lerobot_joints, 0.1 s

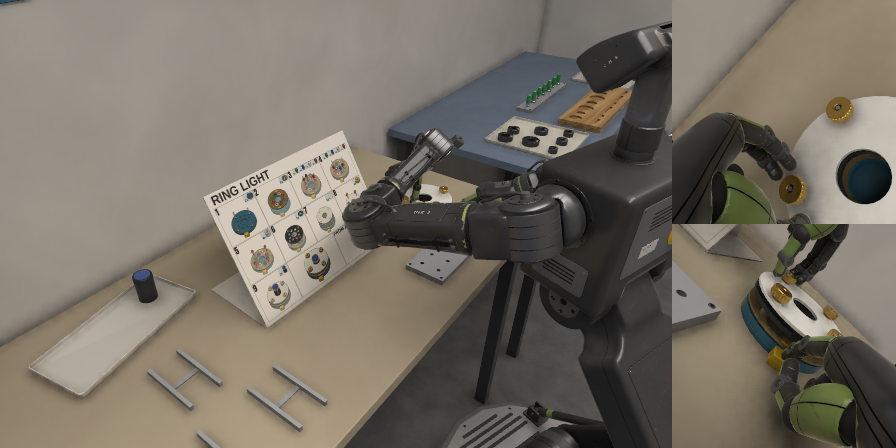R joints 53 58 -82 132 15 -47 59, 411 -96 843, 26 19 -95, 77 55 32, 0, tips 33 78 94, 29 110 121, 5 40 64, -10 38 59, -22 38 55. L joints 70 25 -72 102 38 -92 72, 532 62 905, 1 0 -100, -100 -8 -1, 37, tips 15 -20 124, 24 -73 125, 6 -73 126, -10 -40 66, -21 -39 60. Torso joints 380. Base. Camera -379 850 1614, 71 -44 -55, -54 -84 -2
{"right_j1.pos": 52.6, "right_j2.pos": 57.5, "right_j3.pos": -81.6, "right_j4.pos": 131.7, "right_j5.pos": 14.8, "right_j6.pos": -46.6, "right_j7.pos": 58.5, "right_grip.pos": 0, "right_thumb_x.pos": 33.1, "right_thumb_y.pos": 78.1, "right_thumb_z.pos": 94.2, "right_index_x.pos": 28.8, "right_index_y.pos": 109.9, "right_index_z.pos": 121.3, "right_middle_x.pos": 5.4, "right_middle_y.pos": 40.5, "right_middle_z.pos": 64.2, "right_ring_x.pos": -9.8, "right_ring_y.pos": 37.6, "right_ring_z.pos": 58.5, "right_little_x.pos": -22.1, "right_little_y.pos": 37.6, "right_little_z.pos": 54.7, "left_j1.pos": 70.1, "left_j2.pos": 25.4, "left_j3.pos": -72.1, "left_j4.pos": 102.2, "left_j5.pos": 37.8, "left_j6.pos": -91.7, "left_j7.pos": 72.3, "left_grip.pos": 39, "left_thumb_x.pos": 15.4, "left_thumb_y.pos": -20.4, "left_thumb_z.pos": 124.0, "left_index_x.pos": 24.0, "left_index_y.pos": -73.0, "left_index_z.pos": 125.4, "left_middle_x.pos": 6.0, "left_middle_y.pos": -72.8, "left_middle_z.pos": 125.7, "left_ring_x.pos": -9.7, "left_ring_y.pos": -40.3, "left_ring_z.pos": 65.7, "left_little_x.pos": -21.2, "left_little_y.pos": -38.8, "left_little_z.pos": 59.5, "t1.pos": 379.9, "forward.pos": 0.0, "left.pos": 0.0, "turn_left.pos": 0.0}

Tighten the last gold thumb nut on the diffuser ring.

{"right_j1.pos": 53.1, "right_j2.pos": 56.8, "right_j3.pos": -82.2, "right_j4.pos": 131.0, "right_j5.pos": 16.2, "right_j6.pos": -47.6, "right_j7.pos": 57.8, "right_grip.pos": 0, "right_thumb_x.pos": 32.7, "right_thumb_y.pos": 77.8, "right_thumb_z.pos": 94.9, "right_index_x.pos": 28.1, "right_index_y.pos": 103.6, "right_index_z.pos": 123.5, "right_middle_x.pos": 5.4, "right_middle_y.pos": 40.5, "right_middle_z.pos": 64.2, "right_ring_x.pos": -9.8, "right_ring_y.pos": 38.0, "right_ring_z.pos": 59.2, "right_little_x.pos": -21.9, "right_little_y.pos": 37.7, "right_little_z.pos": 54.6, "left_j1.pos": 70.1, "left_j2.pos": 25.2, "left_j3.pos": -72.2, "left_j4.pos": 101.8, "left_j5.pos": 37.8, "left_j6.pos": -91.5, "left_j7.pos": 72.2, "left_grip.pos": 39, "left_thumb_x.pos": 15.4, "left_thumb_y.pos": -20.5, "left_thumb_z.pos": 124.0, "left_index_x.pos": 23.9, "left_index_y.pos": -73.7, "left_index_z.pos": 124.9, "left_middle_x.pos": 6.1, "left_middle_y.pos": -72.7, "left_middle_z.pos": 125.7, "left_ring_x.pos": -9.8, "left_ring_y.pos": -40.0, "left_ring_z.pos": 66.0, "left_little_x.pos": -21.6, "left_little_y.pos": -39.5, "left_little_z.pos": 59.6, "t1.pos": 379.7, "forward.pos": -0.1, "left.pos": 0.1, "turn_left.pos": 0.0}
